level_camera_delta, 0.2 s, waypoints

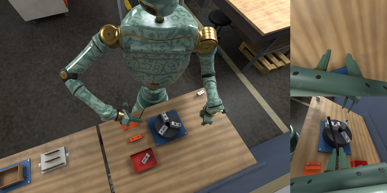R -44 873 273, 84 54 -3, 35 -60 -72, 4. L 377 940 293, 2 100 -9, -20 -8 -98, 42. Base. Camera 1029, -1 89 45, 100 1 0

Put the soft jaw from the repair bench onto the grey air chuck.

R501500501500500500496 L576509631512444488500 B500500500
